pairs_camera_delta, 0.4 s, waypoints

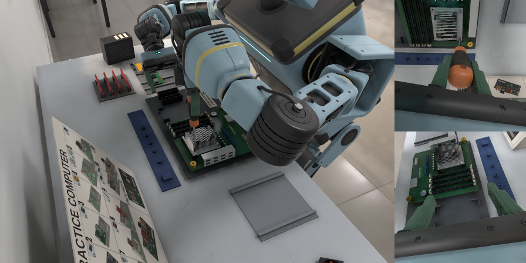R -95 -149 1077, 34 92 -19, -92 28 -29, 90. L -10 -65 854, 1 75 66, 20 64 -74, 31. Base. Camera 732, -2 -75 -66

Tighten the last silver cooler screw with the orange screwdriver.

R: position x=+0 y=+0 z=+0 | L: position x=-1 y=+0 z=-1 rotation rx=-0.4 ry=-31.2 rz=-27.9 grip=-31 | base forward=+0 left=+0 turn_left=+0.0
